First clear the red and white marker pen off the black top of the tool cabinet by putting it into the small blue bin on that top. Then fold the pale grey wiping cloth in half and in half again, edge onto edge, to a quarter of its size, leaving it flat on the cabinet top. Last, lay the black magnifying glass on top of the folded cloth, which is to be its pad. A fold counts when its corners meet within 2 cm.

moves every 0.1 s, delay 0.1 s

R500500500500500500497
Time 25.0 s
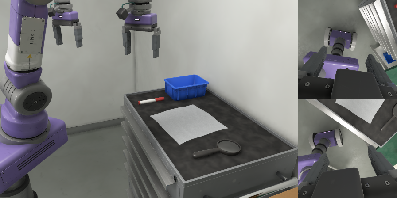C526 R493557452500600500591500459094e434498406 L417560503500600500591500459094e346499478

R500505507501502499500
R500513517503505497491
R501522528504508496500
R501528536505511494494
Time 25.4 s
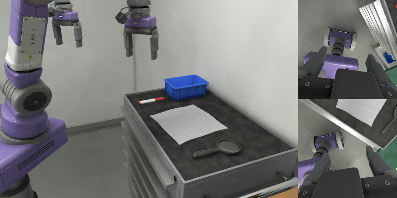C526 R493564461505600504587498451079e435498407 L416560503500600500591500459094e346499478

R501531540506513493500
R501532541506513493495
R501532541507513494500
R501532541507513494494
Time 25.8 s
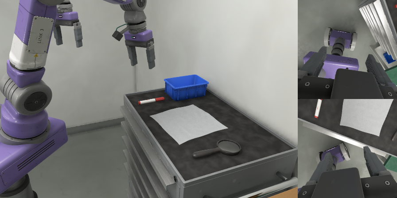C526 R494576476515598510577495436074e439499414 L416560503500600500591500459094e346499478

R501532541507513493500
R501532541507513493494
R501532541506513493500
R502532541506513493495
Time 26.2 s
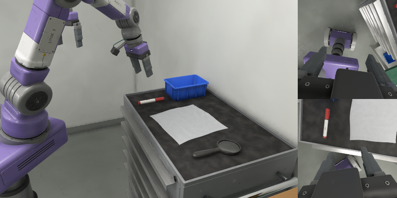C526 R494592496529595515560495420057e445503426 L416560503500600500591500459094e346499478

R502532541507513493500
R501531540507513493494
R502531539507513492500
R503532537507514492500
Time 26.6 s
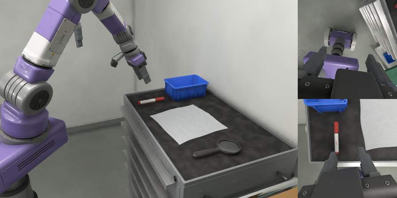C526 R495606514542589518542498409051e448509444 L416560503500600500591500459094e346499478

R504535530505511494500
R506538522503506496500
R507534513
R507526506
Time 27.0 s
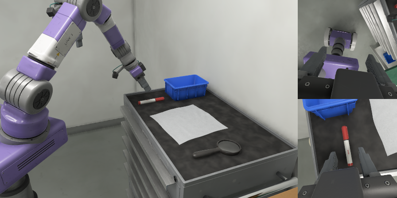C526 R497622522547587517535500406051e447518461 L417560504500600500591500459094e346499478

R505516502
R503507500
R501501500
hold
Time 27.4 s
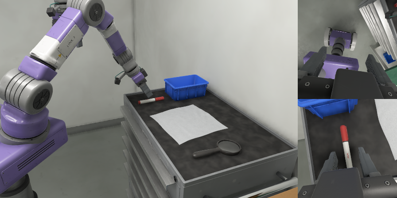C526 R498625522547587517535500406051e448521464 L416560504500600500591500459094e346499478

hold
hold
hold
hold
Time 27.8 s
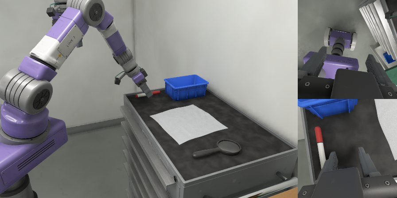C526 R498625522547587518535500406051e448521464 L417560504500600500591500459094e346499478

hold
R500500502
R498502512
R496505525500499500500
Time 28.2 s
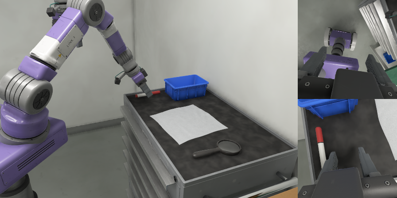C526 R497625526547587518535500406051e448522465 L416560503500600500591500459094e346499478

R495507536
R495508540500499500500
R496510533
R498513523
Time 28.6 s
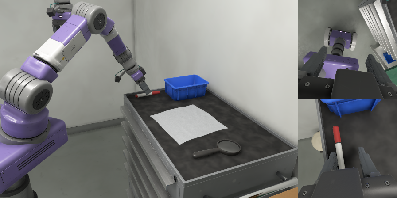C526 R495629541547587518536500407051e448531474 L417560504500600500591500459094e346499478

R501516513
R503516505
R503510501
hold
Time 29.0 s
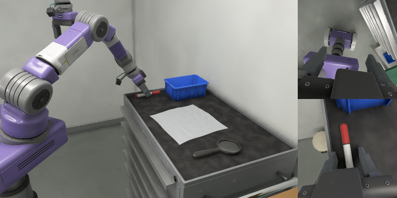C526 R496635543547587518536500407051e448537478 L417560504500600500591500459094e346499478

hold
R499500499500500500460
R500500500500500500460
R500500500500500500460
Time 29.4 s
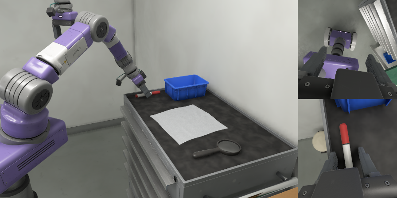C526 R496635543547587518536500407051e448537478 L416560504500600500591500459094e346499478

R500500500
R500500500500500500460
R500500500500500500472
hold
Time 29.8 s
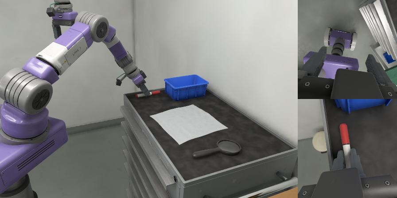C526 R496635543547587518536500407016e448537478 L416560503500600500591500459094e346499478

hold
hold
hold
R500486500
R500471500
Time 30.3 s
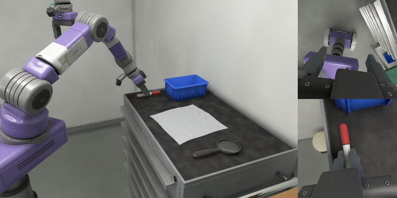C526 R496630543547586518536500407016e448536477 L417560504500600500591500459094e346499478

R500458500e503479483
R502452500
R512451501500500499500
R523457501501500498500
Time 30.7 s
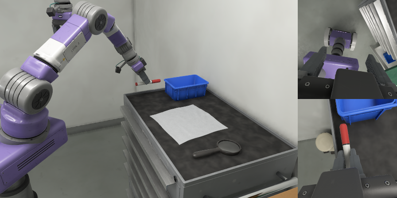C526 R498612543547586518536500407016e449527470 L416560503500600500591500459094e346499478

R537471502502500495500
R548484503503500492500
R553494503504500491500
R555499503504500491500
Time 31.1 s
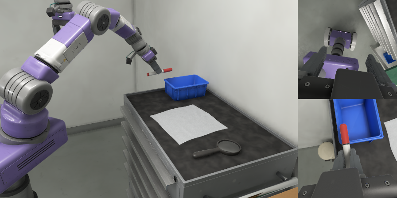C526 R520604544556580522536500407016e453531469 L416560504500600500591500459094e346499478

R555500503503500491500
R553501503503500491500
R549511503503500492500
R542523503503500493500
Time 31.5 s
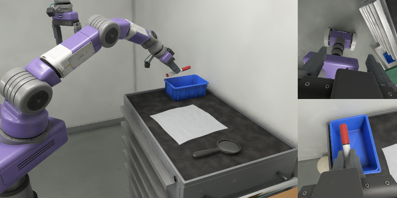C526 R542607545565572525536500407016e460544472 L416560503500600500591500459094e346499478

R525533502
R509538501
R501533501
R499526501
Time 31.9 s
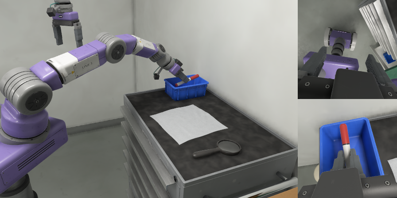C526 R547620546567570526536500407016e463558475 L417560504500600500591500459094e346499478

R499521500
R500518500
R500511500
hold
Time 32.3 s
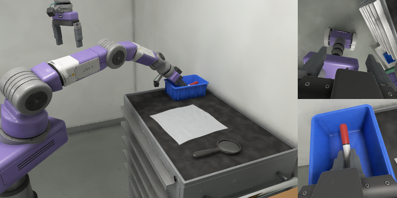C526 R547628546567570526536500407016e463562476 L417560504500600500591500459094e346499478

hold
R499500500500500500518
hold
hold
hold
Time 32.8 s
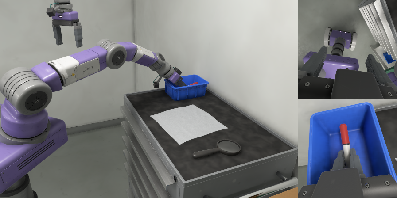C526 R547628546567570526536500407016e463562476 L417560504500600500591500459094e346499478

hold
hold
hold
hold
